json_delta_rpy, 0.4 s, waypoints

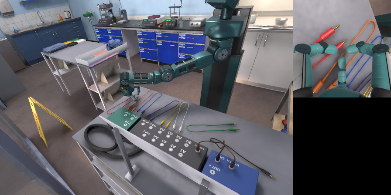R 420 -438 840, -49 15 -86, -24 92 30, 24, tips 0 -21 136, 18 10 137, -17 10 137. Base. Camera 1043 224 1503, -59 -54 -60, -59 79 -12

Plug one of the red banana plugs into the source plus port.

{"arm": {"position": {"x": -2.1, "y": -4.1, "z": -12.5}, "rotation": {"roll": 0.4, "pitch": -0.1, "yaw": -0.1}, "grip": 0.16, "index": {"index_x": 0.3, "index_y": -0.3, "index_z": -0.1}, "middle": {"middle_x": 0.0, "middle_y": 0.1, "middle_z": -0.1}}, "base": {"forward": -0.1, "left": 0.0, "turn_left": 0.0}}
